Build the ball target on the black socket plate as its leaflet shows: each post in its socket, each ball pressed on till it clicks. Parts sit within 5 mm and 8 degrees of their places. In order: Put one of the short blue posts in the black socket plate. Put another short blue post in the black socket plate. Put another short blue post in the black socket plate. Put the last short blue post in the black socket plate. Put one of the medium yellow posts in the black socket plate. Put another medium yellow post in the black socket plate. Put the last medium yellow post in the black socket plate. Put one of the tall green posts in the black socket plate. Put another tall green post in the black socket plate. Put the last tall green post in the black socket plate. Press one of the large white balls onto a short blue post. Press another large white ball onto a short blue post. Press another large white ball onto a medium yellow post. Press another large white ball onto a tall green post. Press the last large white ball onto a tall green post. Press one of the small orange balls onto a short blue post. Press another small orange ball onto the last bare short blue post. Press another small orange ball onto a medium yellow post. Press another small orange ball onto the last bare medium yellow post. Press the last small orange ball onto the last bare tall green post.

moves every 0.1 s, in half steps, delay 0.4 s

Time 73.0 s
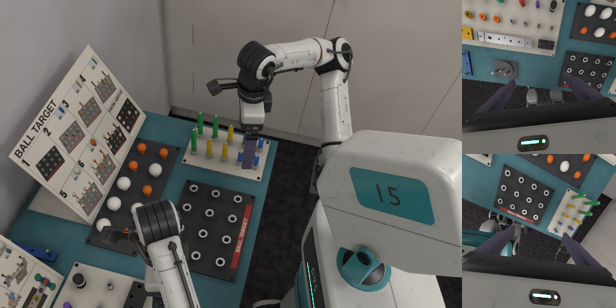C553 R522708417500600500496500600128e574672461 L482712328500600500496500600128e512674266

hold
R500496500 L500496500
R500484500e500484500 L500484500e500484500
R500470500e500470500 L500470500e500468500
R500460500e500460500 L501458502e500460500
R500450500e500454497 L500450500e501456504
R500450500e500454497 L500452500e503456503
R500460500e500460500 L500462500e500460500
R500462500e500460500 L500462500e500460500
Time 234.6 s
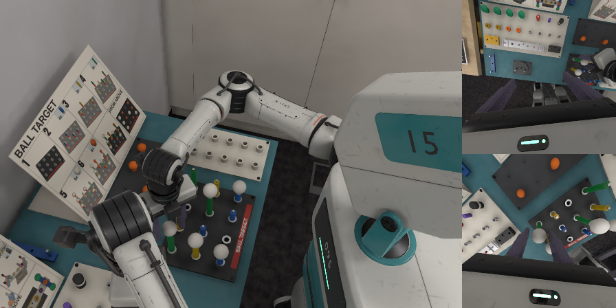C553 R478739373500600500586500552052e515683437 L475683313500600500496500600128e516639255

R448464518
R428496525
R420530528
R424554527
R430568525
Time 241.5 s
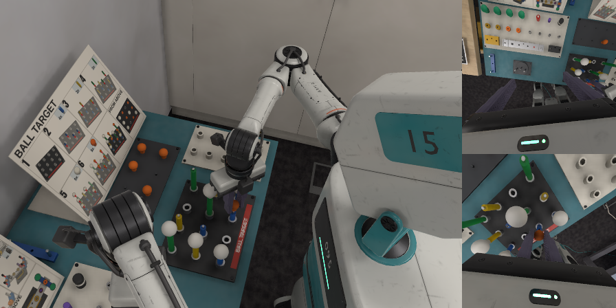C553 R518749396500600500586500551025e550684464 L475683313500600500496500600128e516639255

R500510500
R500510500
R500512500
R500510500
R500508500
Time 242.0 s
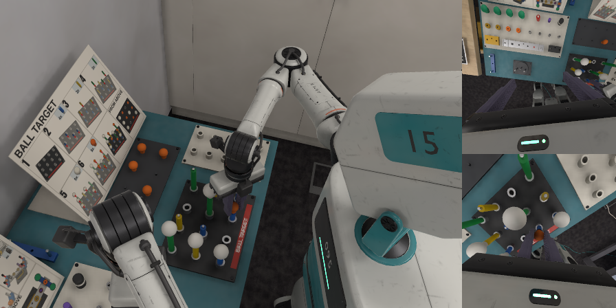C553 R518752397500600500586500551025e551684464 L475683313500600500496500600128e516639255

hold
hold
R498500501
hold
hold
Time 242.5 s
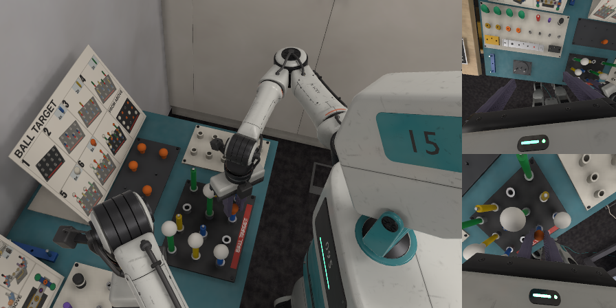C553 R518754397500600500586500551025e551685464 L475683313500600500496500600128e516639255

hold
R500500500501500502517
hold
R500500500500500500500
hold
hold
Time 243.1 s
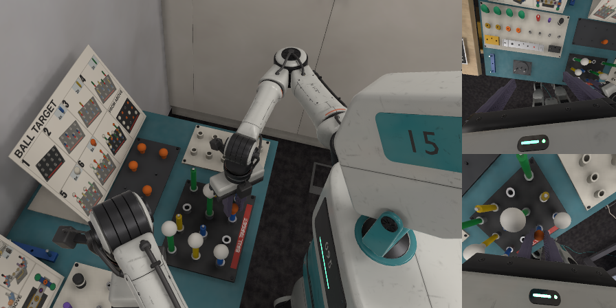C553 R518754397500600500586500551025e551685464 L475683313500600500496500600128e516639255

hold
R500498500
R500490500
R502476499
R502456499
R499438498
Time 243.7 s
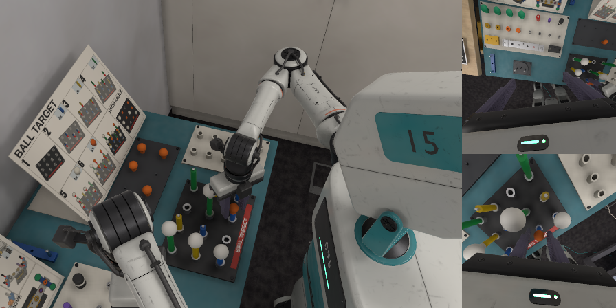C553 R518754397500600500586500551042e551685464 L475683313500600500496500600128e516639255

R500422500
R494412502
R479410506
R459426513
R431456522
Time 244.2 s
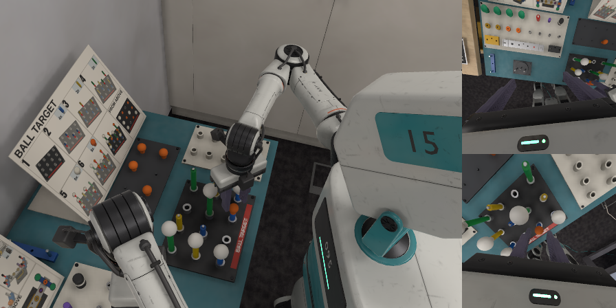C553 R518740397500600500586500551042e550681464 L475683313500600500496500600128e516639255

R411486530
R405508532e473500488
R405522532
R405530532
R407538531
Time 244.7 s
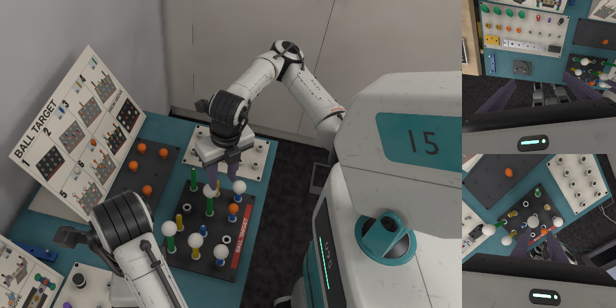C553 R504724401501600500586500551042e543679461 L475683313500600500496500600128e516639255

R409544530
R413552529
R417558528
R424562527
R432566524
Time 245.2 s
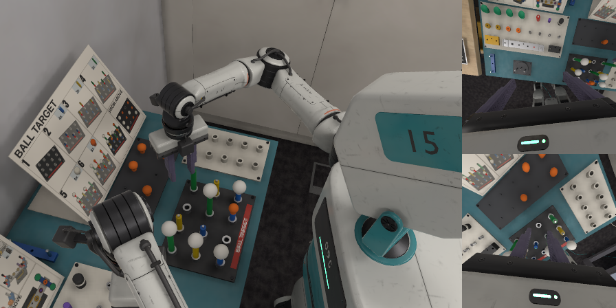C553 R481731409501600499586499551042e536680458 L475683313500600500496500600128e516639255

R445568518
R464564513
R481554508
R493540503
R496526501
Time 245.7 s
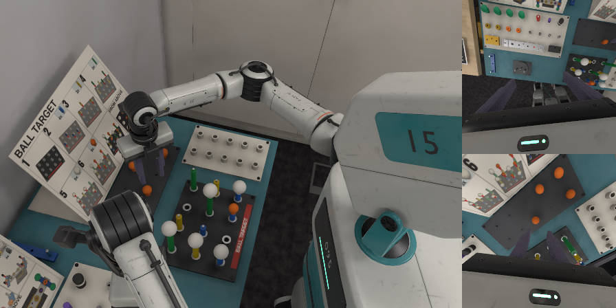C553 R459749416501600499586499551042e526687449 L475683313500600500496500600128e516639255

R500516500
R500508500
hold
hold
R500514500
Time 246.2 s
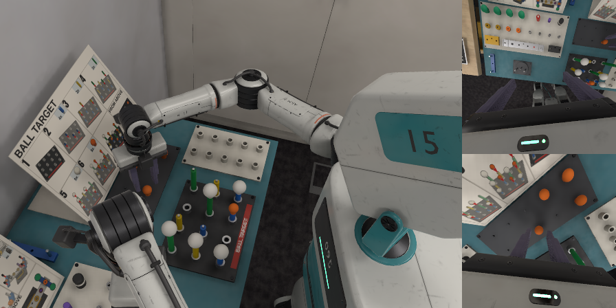C553 R457758418501600500586500551042e525690448 L475683313500600500496500600128e516639255

R500528500
R500536500
R500536500
R500524500
R500512500501498502500
